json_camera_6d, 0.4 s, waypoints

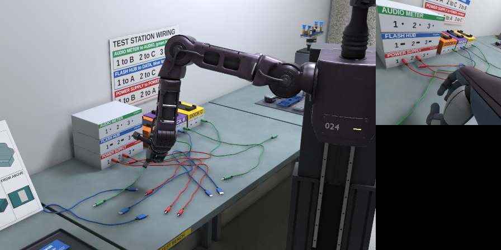R -141 133 1596, -43 80 42, 18 -37 91, 8, tips 15 25 91, 15 54 92, 6 36 62, -8 33 55, -18 33 50. Base. Camera 1642, 1 -93 -37
{"arm": {"position": [-0.141, 0.133, 1.596], "rotation": [-0.885, -0.465, -0.017, 0.179, -0.375, 0.910], "gripper": 0.008, "thumb": [0.015, 0.025, 0.091], "index": [0.015, 0.054, 0.092], "middle": [0.006, 0.036, 0.062], "ring": [-0.008, 0.033, 0.055], "little": [-0.018, 0.033, 0.050]}, "base": [0.000, 0.000, 0.000]}

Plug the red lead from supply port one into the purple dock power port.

{"arm": {"position": [-0.140, 0.133, 1.597], "rotation": [-0.885, -0.466, -0.017, 0.179, -0.372, 0.911], "gripper": 0.008, "thumb": [0.015, 0.025, 0.091], "index": [0.015, 0.054, 0.092], "middle": [0.006, 0.036, 0.063], "ring": [-0.008, 0.033, 0.055], "little": [-0.017, 0.033, 0.050]}, "base": [0.009, 0.012, 0.069]}
